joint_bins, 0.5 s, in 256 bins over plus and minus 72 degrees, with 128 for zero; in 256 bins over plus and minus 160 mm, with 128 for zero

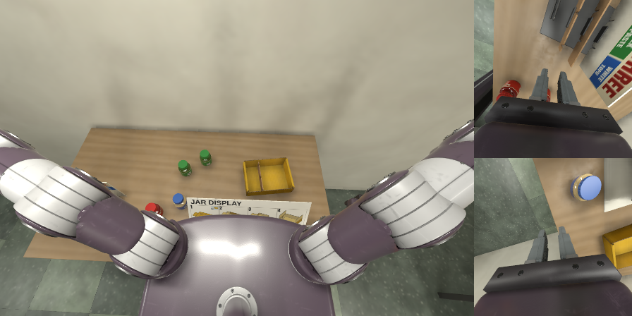R joints 57 28 36 116 -11 0 -37, 206 -411 161, 0 0 -100, 16 99 0, 24. L joints 65 42 30 92 2 16 -145, 221 526 138, 0 -1 -100, 98 20 0, 22. Torso joints 854. Base. Camera 8 2 913, 51 1 -86, 3 -100 0

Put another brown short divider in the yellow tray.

128 128 128 128 128 128 128 66 136 162 111 87 128 152 101 61 128 128 128 128
